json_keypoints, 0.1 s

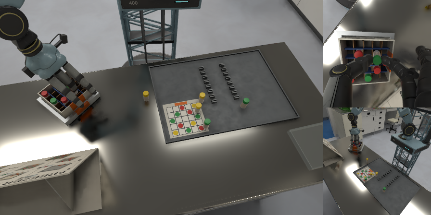R 553 -282 967, 0 20 -98, 64 76 16, 15, tips 0 -20 175, 30 96 176, 0 18 178, -30 95 176. Camera 1022 30 1583, -51 2 -86, 4 100 0
{"arm": {"points": [552.9, -305.8, 1084.8, 542.4, -294.8, 964.5, 564.4, -268.5, 970.0], "thumb": [0.0, -20.2, 175.4], "index": [30.3, 95.5, 176.2], "middle": [0.0, 17.8, 177.9], "ring": [-30.3, 94.6, 176.0]}}

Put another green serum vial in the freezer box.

{"arm": {"points": [551.4, -287.8, 1084.3, 546.5, -283.1, 964.1, 559.2, -267.7, 965.8], "thumb": [0.0, -10.3, 171.5], "index": [30.3, 95.4, 176.3], "middle": [0.0, 2.7, 171.9], "ring": [-30.3, 94.3, 176.1]}}
